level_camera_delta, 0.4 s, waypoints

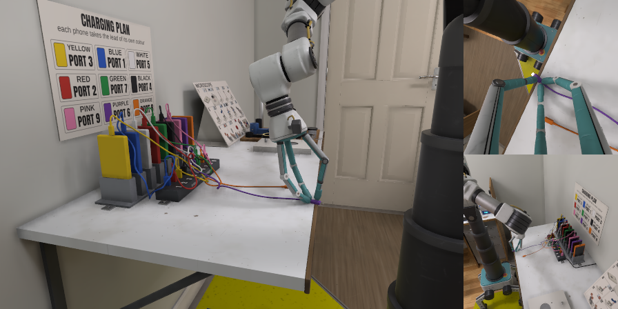R 175 272 653, 32 94 -13, -86 34 38, 9, tips 0 -16 200, 7 5 200, -7 4 199. Base. Camera 286, 0 25 97, 100 2 0

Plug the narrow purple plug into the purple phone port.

R503500500500500500499t500500500i500499499m500500500 B500500500
